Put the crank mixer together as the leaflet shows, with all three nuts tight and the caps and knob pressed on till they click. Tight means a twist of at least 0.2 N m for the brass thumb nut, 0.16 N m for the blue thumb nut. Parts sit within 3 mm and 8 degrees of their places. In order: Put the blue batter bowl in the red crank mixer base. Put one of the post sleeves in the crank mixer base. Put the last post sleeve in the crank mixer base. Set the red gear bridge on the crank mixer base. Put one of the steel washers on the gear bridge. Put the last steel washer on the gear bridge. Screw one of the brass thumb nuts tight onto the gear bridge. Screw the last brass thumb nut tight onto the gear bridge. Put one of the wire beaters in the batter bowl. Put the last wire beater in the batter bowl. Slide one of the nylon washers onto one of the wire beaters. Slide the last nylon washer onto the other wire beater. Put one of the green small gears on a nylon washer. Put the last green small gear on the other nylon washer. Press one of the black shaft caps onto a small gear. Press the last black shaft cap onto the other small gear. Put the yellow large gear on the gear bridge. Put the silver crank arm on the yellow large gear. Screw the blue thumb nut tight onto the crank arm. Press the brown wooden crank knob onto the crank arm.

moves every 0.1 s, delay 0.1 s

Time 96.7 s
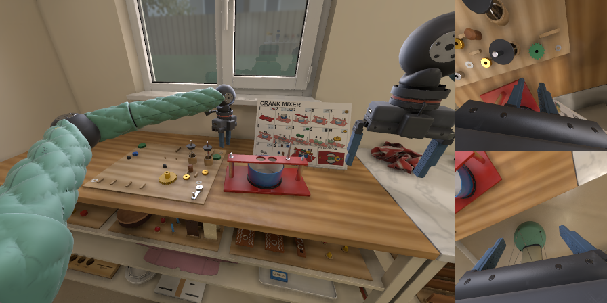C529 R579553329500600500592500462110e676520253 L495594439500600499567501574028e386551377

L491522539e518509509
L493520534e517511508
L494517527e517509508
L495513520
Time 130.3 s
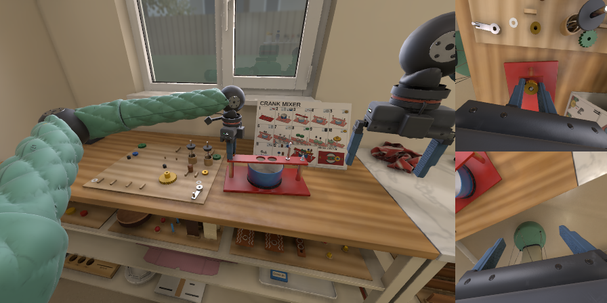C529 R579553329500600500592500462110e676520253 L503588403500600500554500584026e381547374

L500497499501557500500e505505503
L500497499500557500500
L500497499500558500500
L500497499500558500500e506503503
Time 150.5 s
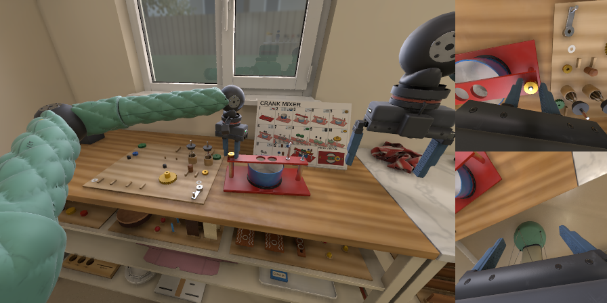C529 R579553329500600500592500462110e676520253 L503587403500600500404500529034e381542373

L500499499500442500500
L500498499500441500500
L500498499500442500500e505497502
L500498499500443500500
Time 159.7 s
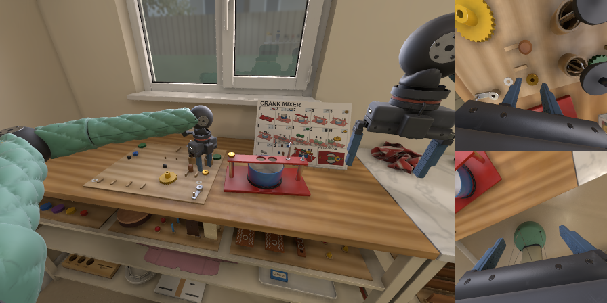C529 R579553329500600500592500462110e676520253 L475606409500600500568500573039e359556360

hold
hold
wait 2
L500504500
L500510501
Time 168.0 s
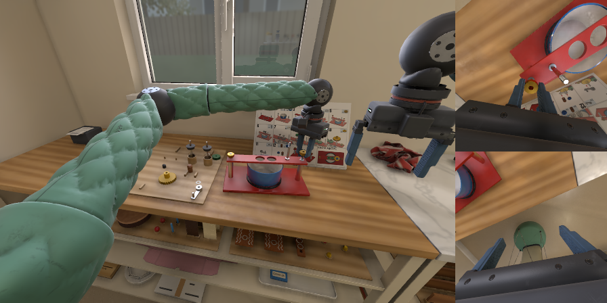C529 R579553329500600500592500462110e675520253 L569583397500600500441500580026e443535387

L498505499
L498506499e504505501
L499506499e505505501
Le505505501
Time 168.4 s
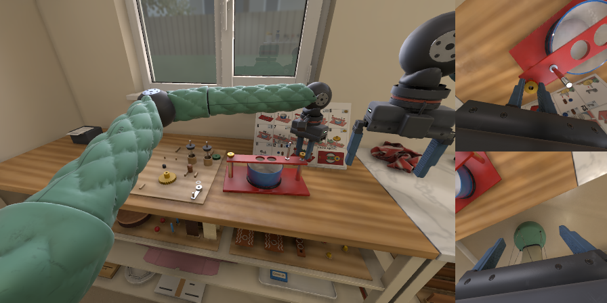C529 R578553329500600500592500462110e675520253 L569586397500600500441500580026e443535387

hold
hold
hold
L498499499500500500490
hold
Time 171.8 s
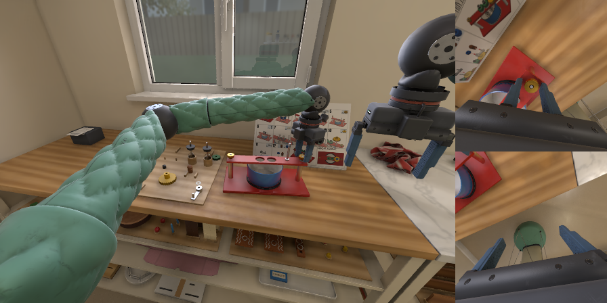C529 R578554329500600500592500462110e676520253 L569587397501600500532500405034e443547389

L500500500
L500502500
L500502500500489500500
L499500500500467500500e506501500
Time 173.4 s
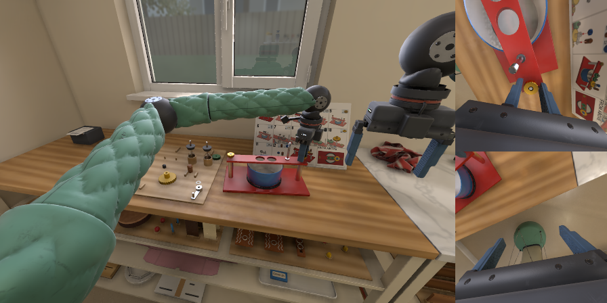C529 R579553329500600500592500462110e675520253 L569588397500600500542500591034e443541388

L499498499500445500500e503495499
L499498499500445499500
L499498500500445500500
L499499499500444500500e506498500
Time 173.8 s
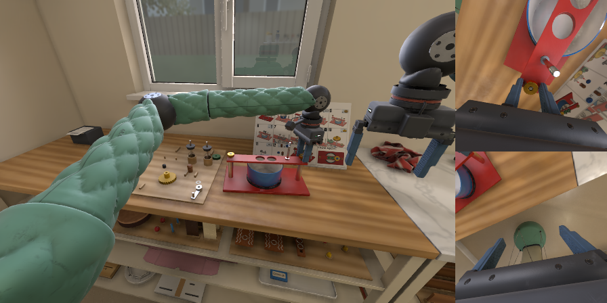C529 R579553329500600500592500462110e675520253 L569587397500600500465500594034e443538388

L499499499500445500500
L498498499500444500500e503494499
L498498499500444500500
L499497500500445499500
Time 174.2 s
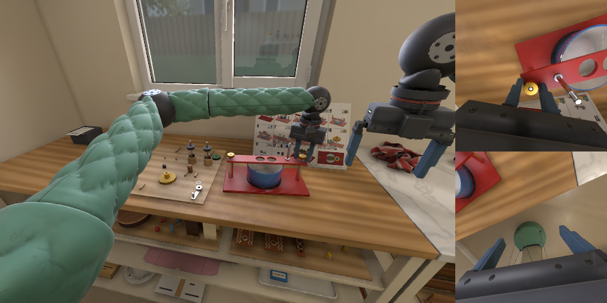C529 R579553329500600500592500462110e675520253 L569588397500600500409500541034e443535387

L499499500500445499500e504496499
L498499500500445500500
L499498499500457500500
L499498498500476500500
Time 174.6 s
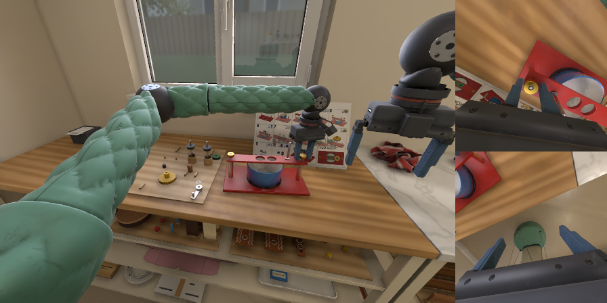C529 R579553329500600500592500462110e675520253 L569587397500600500405500469034e443531386

L499499499
hold
hold
L498498499500501500481
hold
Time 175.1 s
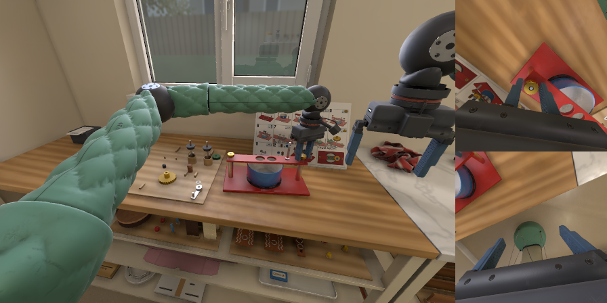C529 R579553329500600500592500462110e675520253 L569587397500600500407500463034e443531386

hold
L499499499
hold
hold
L499499499500511500500
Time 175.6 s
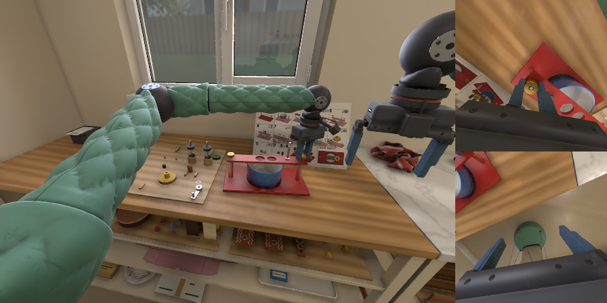C529 R578553329500600500592500462110e675520253 L569587397500600500407500464026e443531386

L499499499500533500500e505509502
L499499499500549500500
L499499499500556500500e504511502
L498499499500556500500
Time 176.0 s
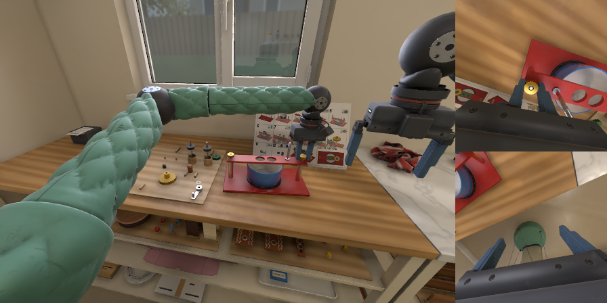C529 R579553329500600500592500462110e675520253 L569588397500600500402500522026e443534387

L498499499500555500500e504511502
L498499499500555500500
L498499499500555500500e505512502
L498499499500556500500
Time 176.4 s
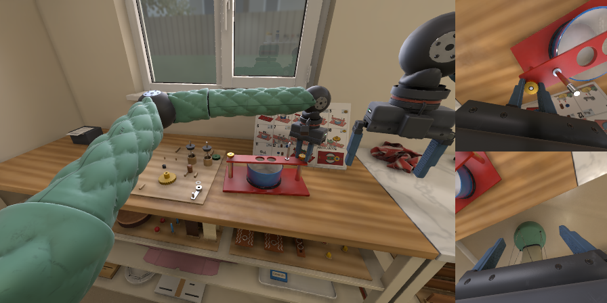C529 R578553329500600500592500462110e675520253 L569588397500600500447500585026e443538388

L498499500500556500500e504509501
L498499500500555500500
L498499500500555500500
L498499500500555500500e506511502
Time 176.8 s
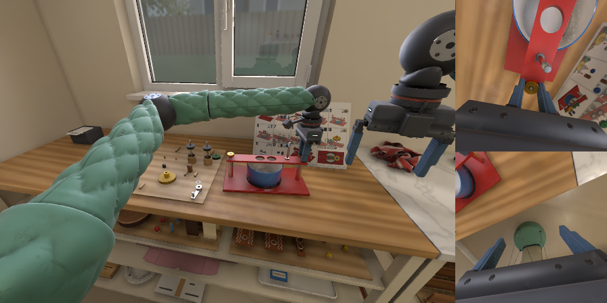C529 R578553329500600500592500462110e675520253 L569587397500600500524500597026e443540388

L498498500500555500500
L498498500500555500500e505507501
L498498500501556500500
L498498500501555500500
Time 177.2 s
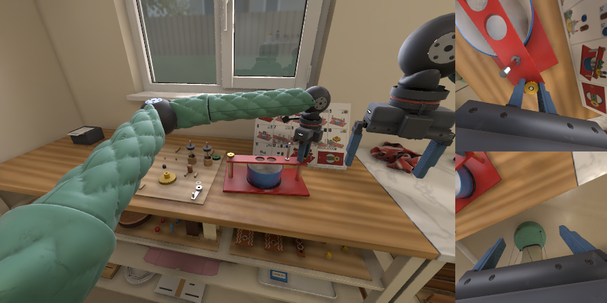C529 R578553329500600500592500462110e675520253 L569588397500600500586500551026e443543388

L498498501500555500500e506509501
L498498501500556500500
L498498501501555500500e504504500
L498498501501555500500
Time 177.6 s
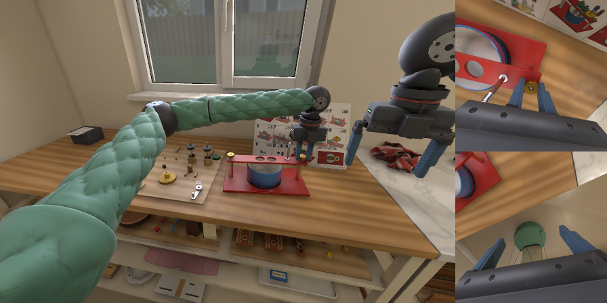C529 R578553329500600500592500462110e675520253 L569587397500600500597500476026e444545389

L499498501501556500500
L499498501501556500500e505507501
L499498500501554500500
L499498500501544500500
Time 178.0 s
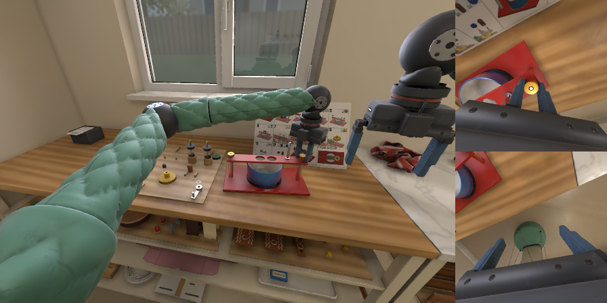C529 R578553329500600500592500462110e675520253 L569588397500600500551500414026e444547389

L499498500500523500500
hold
hold
hold
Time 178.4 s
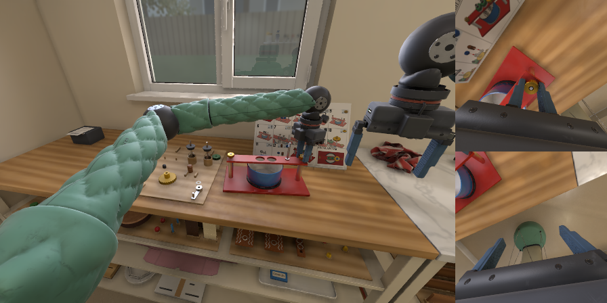C529 R579553329500600500592500462110e675520253 L569588397500600500532500405026e444548389

L499498500501500499515
L499498500501500499508
L499498500500500500500
hold
L499498499500488500500e505500500
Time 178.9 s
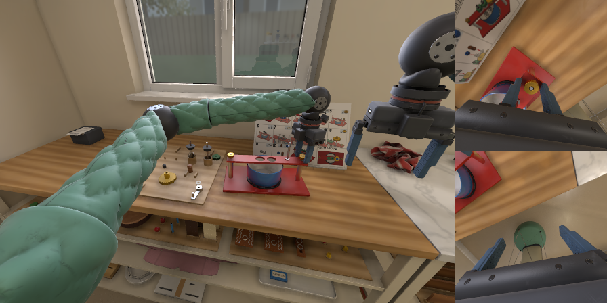C529 R579553329500600500592500462110e675520253 L569588397500600500532500405034e444548389

L499498499500467500500
L498498499500451500500e504499500
L498499499500445500500
L499498500501445500500e503496499
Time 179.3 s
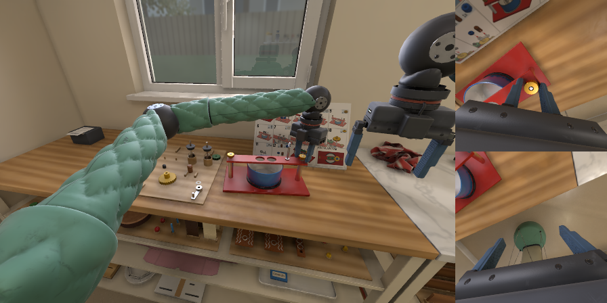C529 R578554329500600500592500462110e675520253 L569588397500600500573500431034e444546389

L499499500500444500500
L499498499500445499500
L499498499500444499500e502497500
L499499499500445500500
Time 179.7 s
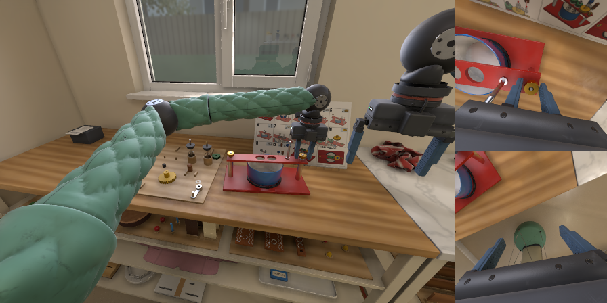C529 R579552329500600500592500462110e675519253 L569587397500600500600500504034e443543388

L499498499500445500500
L499499499500445500500e505500500
L498498500500444500500
L498498500500444500500e505498500
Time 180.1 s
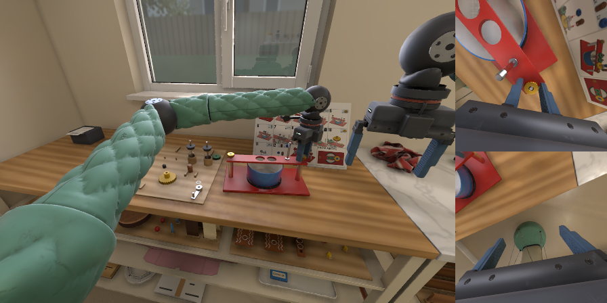C529 R579553329500600500592500462110e675520253 L569587397500600500567500574034e443541388

L498499499500444500500
L499498499500444500500e503495499
L499499499500444499500
L499498499500446499500
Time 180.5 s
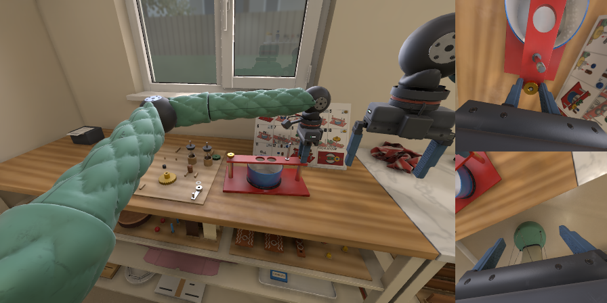C529 R579553329500600500592500462110e675520253 L569588397500600500494500600034e443538388

L499499499500445500500e506498500
L499498500500445500500
L499498500500444500500e505494499
L498499499500444499500
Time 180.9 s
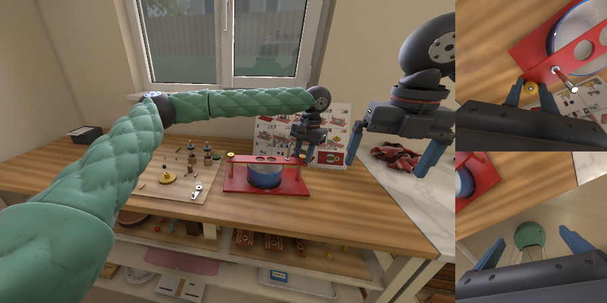C529 R579554329500600500592500462110e675520253 L569588397500600500425500566034e443536387

L499498499500444499500e504495499
L499498499500444499500
L499498499500444500500e505495499
L499499499500457500500
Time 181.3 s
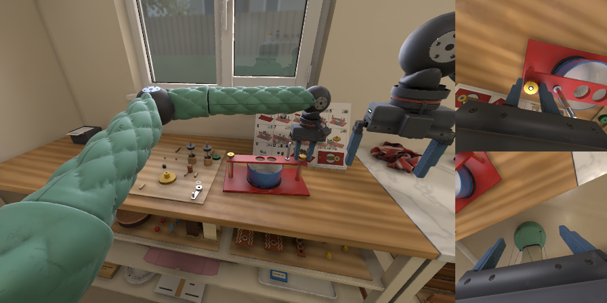C529 R579553329500600500592500462110e675520253 L569588397500600500400500493034e443533387

L499498500500477500500
hold
hold
hold
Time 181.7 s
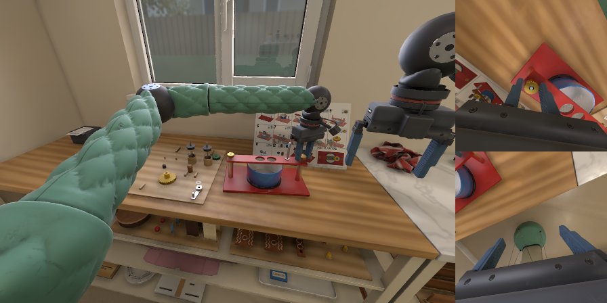C529 R579553329500600500592500462110e675520253 L569588397500600500407500463034e443532387

L499498499500500499481
hold
L498499499500500500500
hold
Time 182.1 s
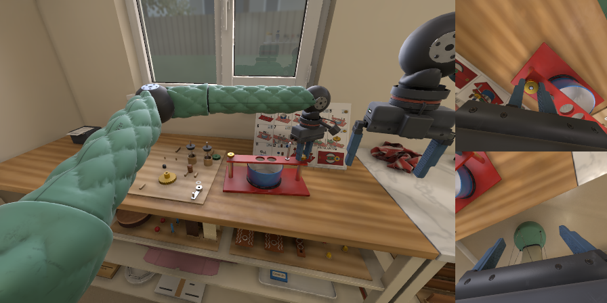C529 R579553329500600500592500462110e675520253 L569588397500600500407500463025e443532387

L499499499500512500500
L499499499500533500500e505507501
L499499499500549500500
L499499499500556500500
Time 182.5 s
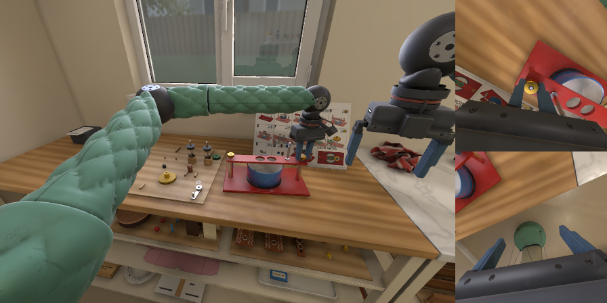C529 R579553329500600500592500462110e675520253 L569587397500600500400500502025e443533387

L498499499500555500500e506514503
L498499499500556500500
L498499499500556500500e506510502
L498499499500555500500
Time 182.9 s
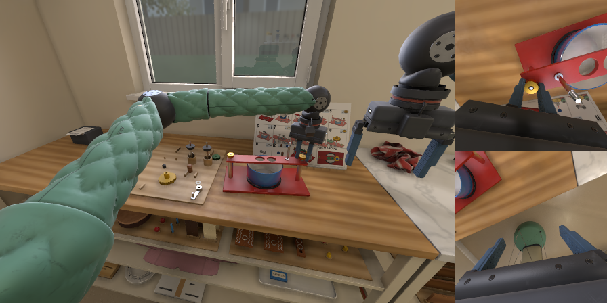C529 R578553329500600500592500462110e675520253 L569588397500600500432500573025e443537387

L498499499501555500500
L498499499501556500500e505509501
L498498500500556501500
L498498500501555501500
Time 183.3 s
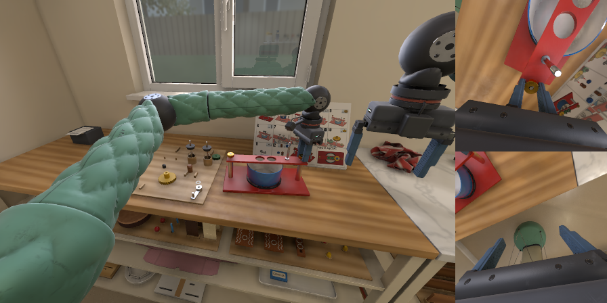C529 R578553329500600500592500462110e675520253 L570587397500600500505500600025e443539388

L498498500501554500500e506511502
L498498500500555500500e503507501
L498498500500555500500
L498498500500555500500
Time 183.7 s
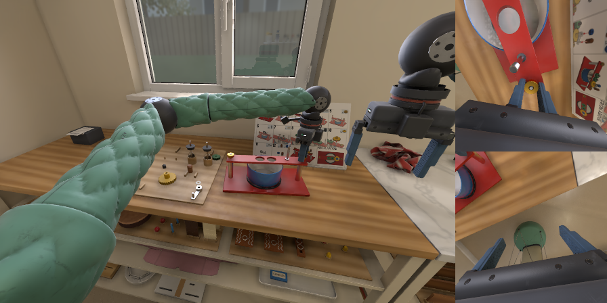C529 R578553329500600500592500462110e675520253 L569588397500600500574500567025e443542388

L498498501500555500500e504508501
L498498501500556500500
L498498501501556500500e506507501
L498498501501555500500
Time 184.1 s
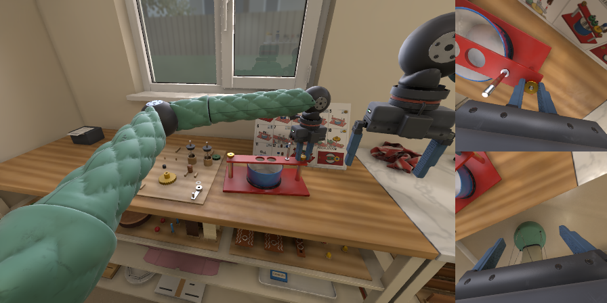C529 R578554329500600500592500462110e675520253 L569588397500600500600500495025e444545389

L498498501501556500500e504505500
L499498501500556500500
L499498501500555500500
L499498501501556500500e505506501
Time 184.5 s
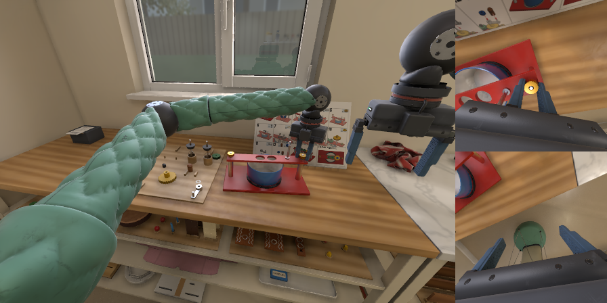C529 R579552329500600500592500462110e675520253 L569587397500600500566500425025e444546389

L499498501501543499500
L499498500500523499500
hold
hold
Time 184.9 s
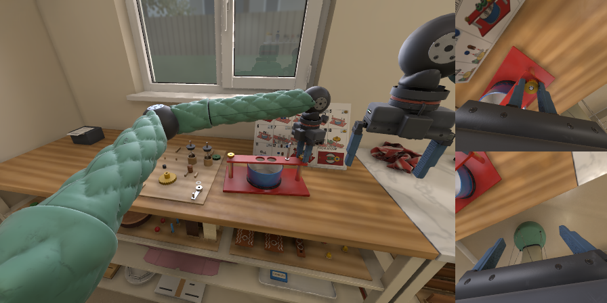C529 R579554329500600500592500462110e675520253 L569588397500600500532500405025e444547389

L499498500500500500500
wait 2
L499498500500500500515
L499498500500500500509
hold
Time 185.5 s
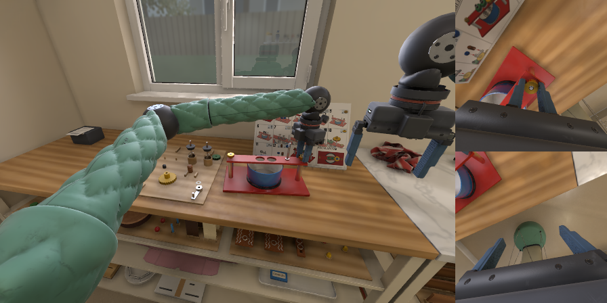C529 R579553329500600500592500462110e675520253 L569588397500600500531500405036e444547389

hold
hold
hold
L499498499500488499500
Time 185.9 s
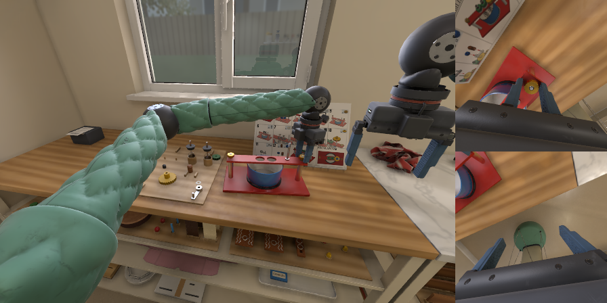C529 R579553329500600500592500462110e675520253 L569588397500600500532500405034e444547389

L499498500500467499500e504500500
L499499500500451500500
L499498499500445500500
L499499499500445500500e505500500
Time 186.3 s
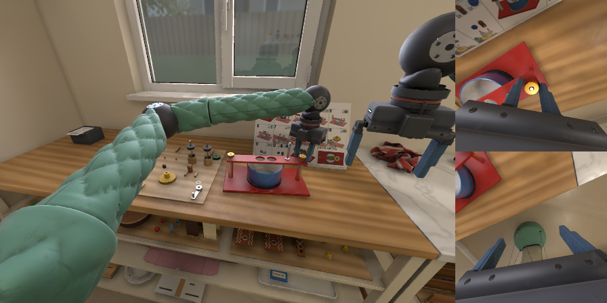C529 R579553329500600500592500462110e675520253 L569588397500600500579500439034e444546389

L498499499500444500500
L498498499500445500500e505498500
L499498499500444500500
L499498500500444500500e503495499
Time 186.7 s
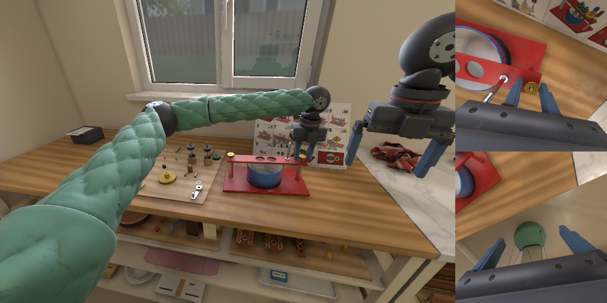C529 R578554329500600500592500462110e675520253 L569588397500600500599500513034e444544389

L499499499500444500500
L499498500500445500500
L499498499500444500500e504499500
L498499499500445500500
